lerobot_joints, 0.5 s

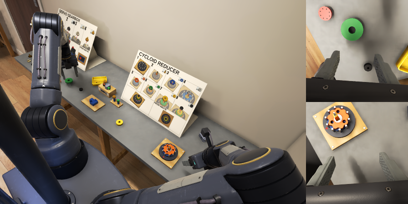R joints 28 29 18 115 1 29 -85, 433 -193 104, 16 45 -88, 94 -35 0, 79. L joints 38 39 -29 72 10 55 9, 343 643 78, 0 -1 -100, 96 -29 0, 60. Torso joints 531. Base. Camera -13 -326 809, 54 47 -70, 71 -70 8
{"right_j1.pos": 27.8, "right_j2.pos": 28.8, "right_j3.pos": 17.7, "right_j4.pos": 115.5, "right_j5.pos": 0.6, "right_j6.pos": 29.1, "right_j7.pos": -84.6, "right_grip.pos": 71, "left_j1.pos": 38.4, "left_j2.pos": 39.2, "left_j3.pos": -29.3, "left_j4.pos": 72.5, "left_j5.pos": 10.2, "left_j6.pos": 54.9, "left_j7.pos": 9.4, "left_grip.pos": 55, "t1.pos": 530.7, "forward.pos": 0.0, "left.pos": 0.0, "turn_left.pos": 0.0}

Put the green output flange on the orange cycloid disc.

{"right_j1.pos": 27.8, "right_j2.pos": 28.9, "right_j3.pos": 17.7, "right_j4.pos": 115.5, "right_j5.pos": 0.6, "right_j6.pos": 29.1, "right_j7.pos": -84.5, "right_grip.pos": 71, "left_j1.pos": 44.1, "left_j2.pos": 45.7, "left_j3.pos": -28.3, "left_j4.pos": 62.0, "left_j5.pos": 12.3, "left_j6.pos": 57.9, "left_j7.pos": 8.5, "left_grip.pos": 55, "t1.pos": 530.7, "forward.pos": 0.0, "left.pos": -0.1, "turn_left.pos": 0.0}
